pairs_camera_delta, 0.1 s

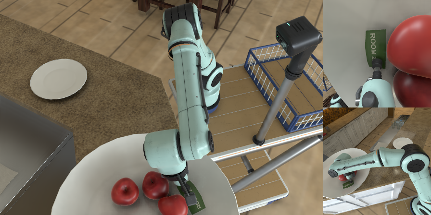R 66 221 793, 31 65 70, -77 60 -22, 40. Camera 817, 0 -61 -79

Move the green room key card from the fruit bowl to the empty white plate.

position x=-2 y=+1 z=+3
